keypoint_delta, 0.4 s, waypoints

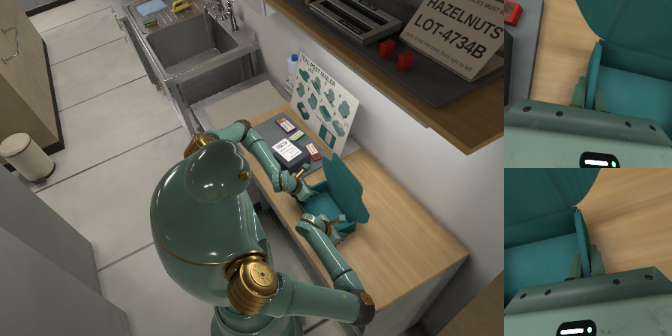R 149 1189 615, 58 77 25, 39 1 -92, 11. L 70 1189 808, 59 77 24, 39 0 -92, 11. Base. Camera 1212, -12 77 63, 99 16 0

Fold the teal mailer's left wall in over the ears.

R497496499500496516512496487 L497496499510496489499496515 B500500500
